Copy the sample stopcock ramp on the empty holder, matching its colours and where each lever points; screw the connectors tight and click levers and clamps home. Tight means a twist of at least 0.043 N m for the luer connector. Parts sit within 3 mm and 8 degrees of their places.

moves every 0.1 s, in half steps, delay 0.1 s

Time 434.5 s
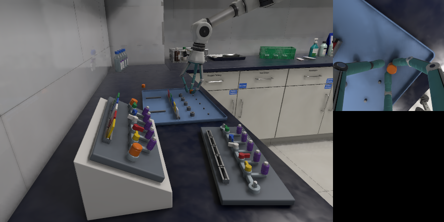C523 R530577503484599503596515523020t500485698i515508699m485507699e620466520

Rt500495501i502502500m497503500
Rt500492501i505504500m495504500
Ri505504501m495504501
hold
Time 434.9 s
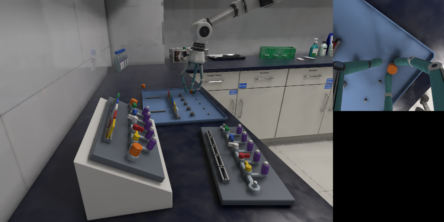C523 R530577503484599503596515523032t500477699i519511699m481511699e620466520

hold
hold
R503474498
R503452498498500497500
R506428499498500488500e500502500
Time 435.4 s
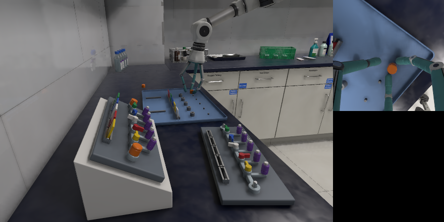C523 R530575503484599503596515523034t500476700i520512700m480512700e621466520

R510422501496500477500e483504494
R508444502497500474500
R505474502496500477500
R507496501
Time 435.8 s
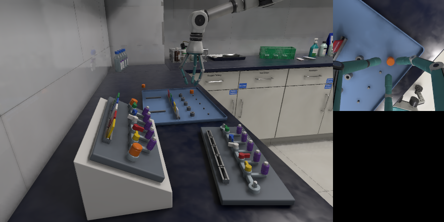C523 R531566504496600501597504523034t500476700i520512700m480512700e619466520

R506502499500500491500
R504500500
hold
hold
